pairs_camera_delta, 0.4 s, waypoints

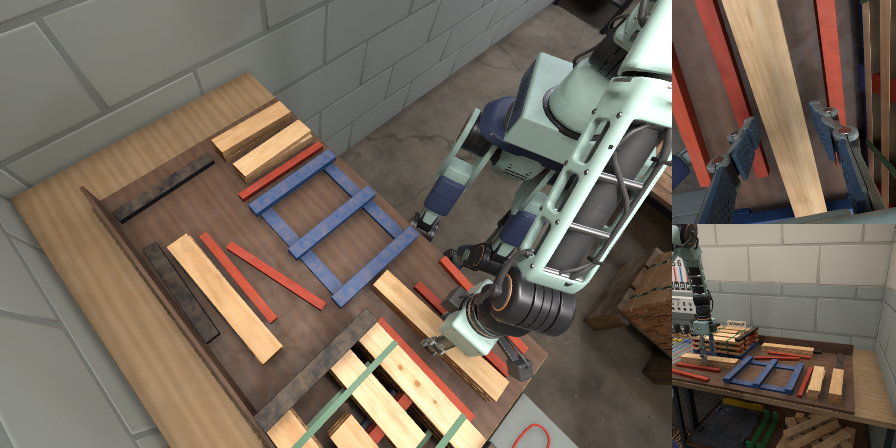R 199 202 644, -8 41 91, -69 63 -35, 59. Base. Camera 1535, 8 -42 -91

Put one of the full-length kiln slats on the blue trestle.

position x=+0 y=+0 z=+0 grip=-16
